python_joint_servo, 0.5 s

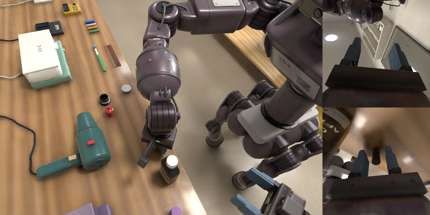R joints 121 43 -84 86 -90 80 20, 751 0 28, 0 0 -100, 77 -64 0, 38. L joints 42 50 15 123 108 -49 -38, 656 231 192, 42 -91 0, 91 42 0, 62. Torso joints 80. Camera 898 238 633, -30 -50 -81, -90 43 7
right.servo_j([2.106, 0.747, -1.465, 1.500, -1.571, 1.404, 0.348])
right.gripper.move(0.038)
left.servo_j([0.735, 0.872, 0.268, 2.154, 1.888, -0.857, -0.669])
left.gripper.move(0.062)
torso.move(0.080)

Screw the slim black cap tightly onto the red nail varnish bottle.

right.gripper.move(0.000)
